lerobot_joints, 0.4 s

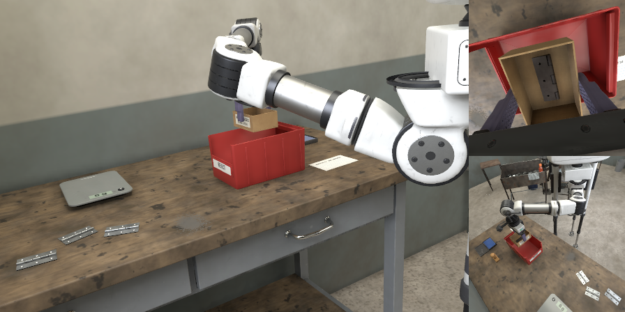R joints 8 110 85 76 72 99 -41, 629 -431 176, 0 0 -100, -71 -71 0, 78. Torso joints 629. Camera 342 683 413, 29 -91 -29, -96 -28 -9
{"j1.pos": 7.7, "j2.pos": 109.6, "j3.pos": 85.4, "j4.pos": 76.1, "j5.pos": 71.9, "j6.pos": 98.9, "j7.pos": -41.1, "grip.pos": 71, "t1.pos": 629.1}

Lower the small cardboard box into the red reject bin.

{"j1.pos": 7.1, "j2.pos": 108.5, "j3.pos": 86.2, "j4.pos": 77.8, "j5.pos": 72.7, "j6.pos": 97.5, "j7.pos": -41.8, "grip.pos": 70, "t1.pos": 629.1}
